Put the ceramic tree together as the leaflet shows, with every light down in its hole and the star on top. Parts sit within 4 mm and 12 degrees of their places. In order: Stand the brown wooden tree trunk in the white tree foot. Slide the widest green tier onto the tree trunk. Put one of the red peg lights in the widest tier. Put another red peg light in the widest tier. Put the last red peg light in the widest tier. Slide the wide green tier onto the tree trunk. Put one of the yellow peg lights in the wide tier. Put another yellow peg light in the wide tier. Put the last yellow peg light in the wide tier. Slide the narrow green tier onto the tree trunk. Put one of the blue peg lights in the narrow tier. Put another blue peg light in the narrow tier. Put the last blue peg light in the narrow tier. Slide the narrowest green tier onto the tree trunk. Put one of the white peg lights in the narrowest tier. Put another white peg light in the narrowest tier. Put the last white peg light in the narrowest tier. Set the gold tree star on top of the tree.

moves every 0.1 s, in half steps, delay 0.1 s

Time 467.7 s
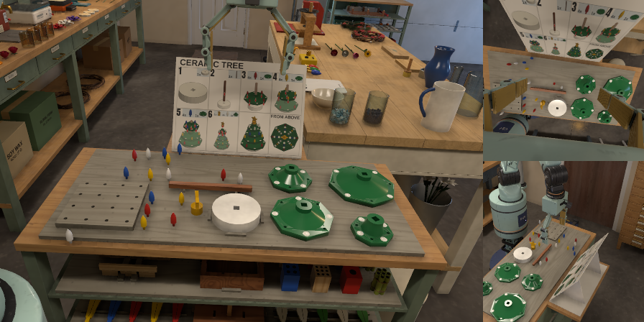C532 R509577483500600500600500500176e450440396

hold
R500504500
R500512500e500514500
R500526500e499528498
R500540500e500540500
R500548500e501544502
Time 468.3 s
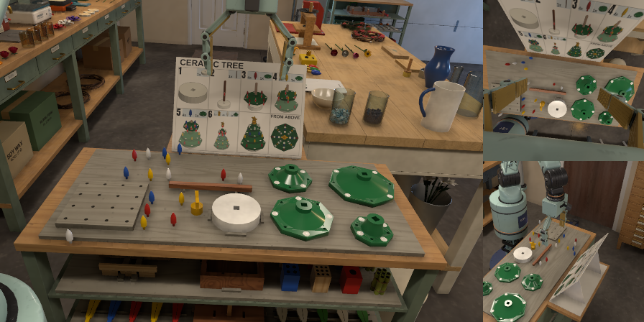C532 R509583483500600500600500500176e451445396

R500554500e502546504
R500548500e501544502
R500542500e500542500
R500542500e500542500
R500544500e500542500
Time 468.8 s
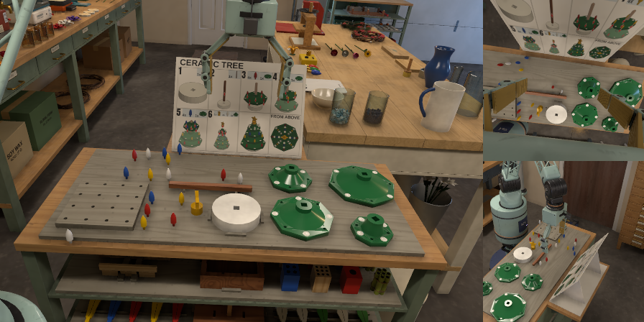C532 R509596484500600500600500500176e451457396

R500542500e500542500
R499540498e499540498
R500540500e500540500
R500538500e500540500
R500538500e500540500
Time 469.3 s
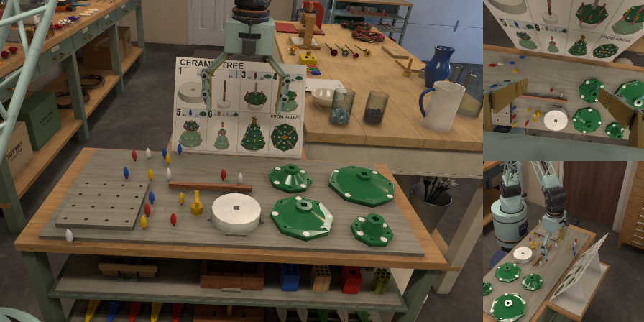C532 R509607483500600500600500500176e451468396

R500540500e500540500
R500538500e499540498
R500526500e497536495
R500510500e497520495
hold
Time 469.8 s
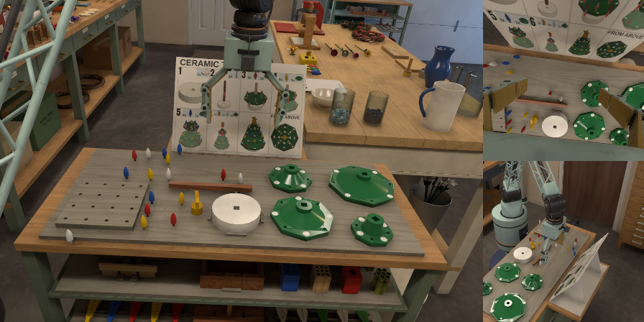C532 R509615483500600500600500500176e450477396

hold
hold
hold
R496502496499506503460
R491502491499514507460
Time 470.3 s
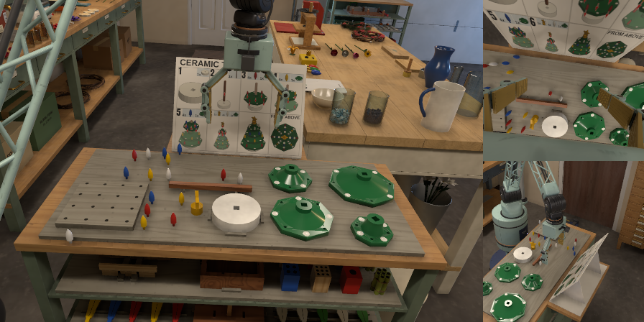C532 R509615483499600500600501498176e451477396

R480502477499532516460
R466500463497550526460
R454498452492564533460
R447498448486572540460
R447498448479576544460
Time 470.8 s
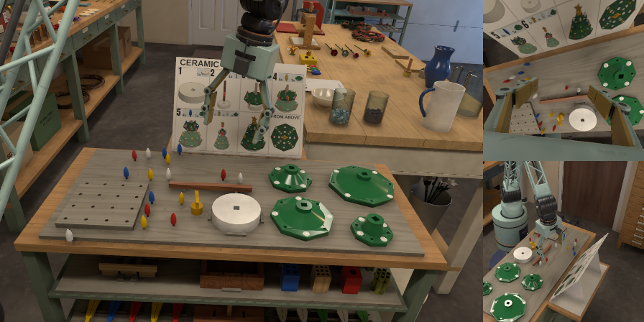C532 R499615473477597500585520451118e455476391

R449500447473574545460
R447510448467572546460
R447522446462568545460
R448548450460564545460
R455568453458558541469
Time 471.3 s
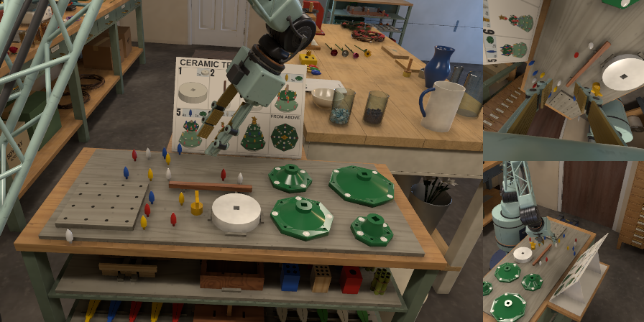C532 R486620459443582501526519405046e466481390

R465574461463542534500
R476568470472528525500
R487548482485514514500
R494526492494504505500
R497510499
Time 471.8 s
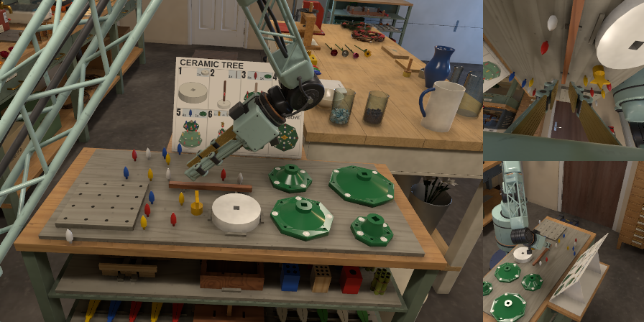C532 R480634452428570500500500400030e479491396

hold
hold
hold
R498520501
R496540502
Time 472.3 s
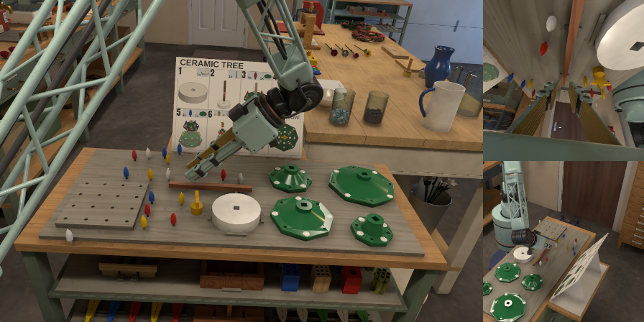C532 R480636452429570500500500400030e480491397

R497544504
R498534501500500500470
R500522500
hold
hold
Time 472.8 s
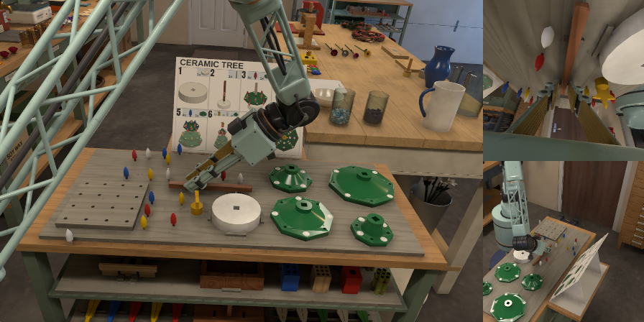C532 R479644452428570500500500400013e483496400

R500500500
hold
hold
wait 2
R502490499
R504476498495502498500
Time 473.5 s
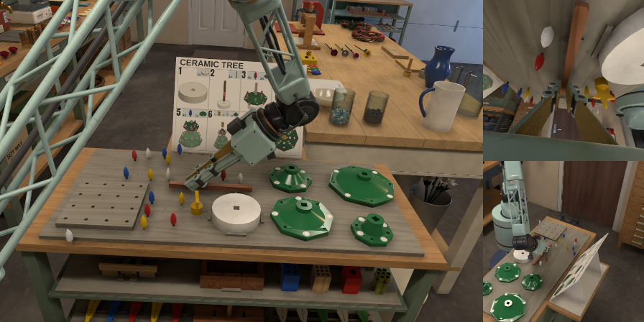C532 R479644452429570500500500400012e483495400

R512448492480508492500
R520424486464514486500
R525424479450520480500
R528438475441524476500
R530456474439528472500
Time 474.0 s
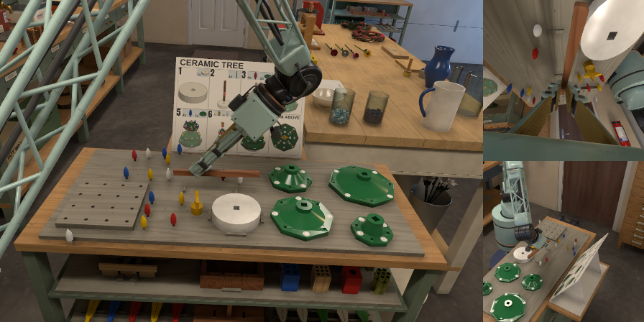C532 R484628449438577489484473405012e472486395

R533476472439530468500
R535492471439530463500
R536500473441530458500
R535502471445532452500
R533502472449532447500
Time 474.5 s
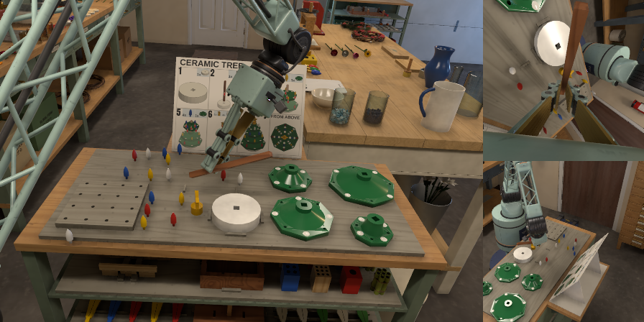C532 R493623442457582462444443440012e466486401

R531500473452532444500
R531500473455532440500
R533502472459532435500
R536504473463530434500
R533502477468524440500
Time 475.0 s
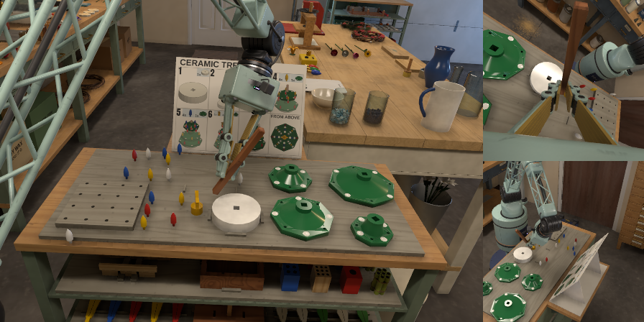C532 R502623434485578440406470485012e460488408

R528498480477518449500
R516498488486510467500
R505502493495504485500
R502512499497500495500
R502516499
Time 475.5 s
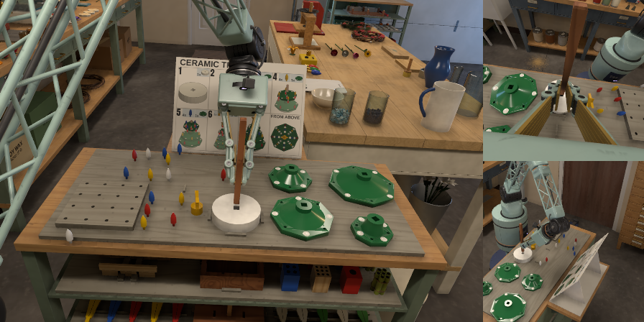C532 R507623431500571430400500500012e458490412

R503514501
hold
R500502500
hold
hold
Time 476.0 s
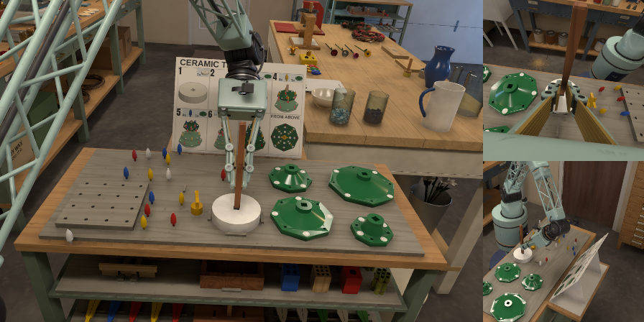C532 R507626431501571430400501499012e458490413

R500504500
R500508500
R500512500
R500512500
R500510500
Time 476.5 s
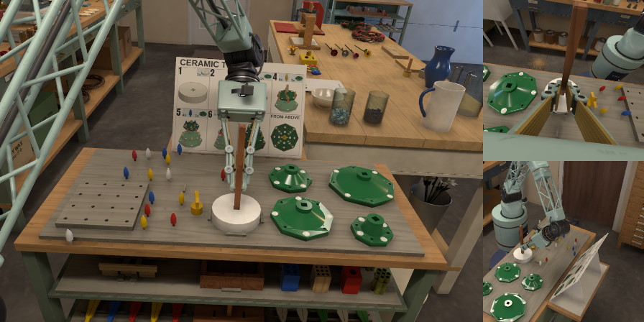C532 R507628431501571430400500499012e459492414

R500508500
R499510498
R497512499
R497512499
R498512501
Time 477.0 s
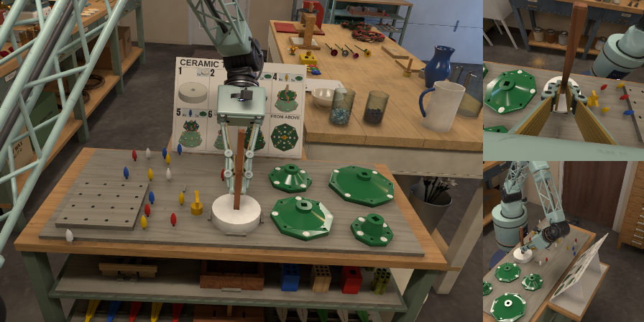C532 R507631431501571430400501499012e459492415

R498510501
R498510501
hold
R497504499
hold
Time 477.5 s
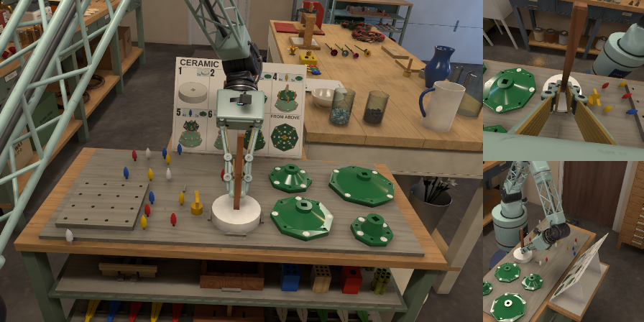C532 R507633431501571430400501499012e460493416

hold
R500500500500500500500
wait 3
R500500500500500500517
hold
hold
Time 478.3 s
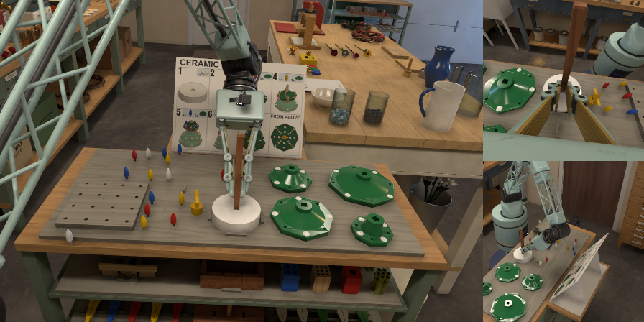C532 R507633431502571430400501499013e460493416

hold
hold
hold
hold
hold
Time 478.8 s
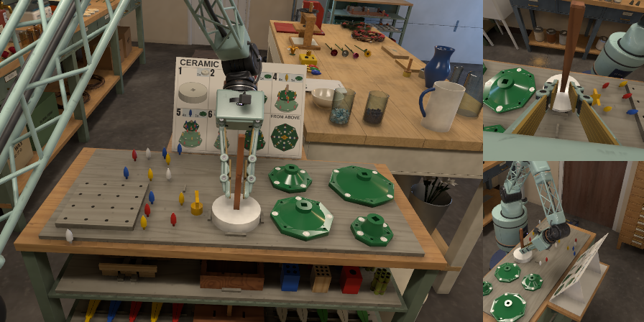C532 R507633431502571430400501499030e460493416

hold
R501490506501502502500
R501480515
R501476533
R499478547501498502500
R486484540511498504500
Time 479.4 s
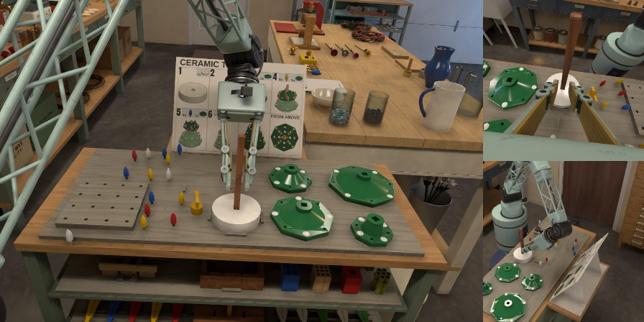C532 R507628437501572430400500499030e459494417

R470492521524496504492
R461496497535494503500
R457500486542492504500
R457498477547492506500
R453498477549492505500
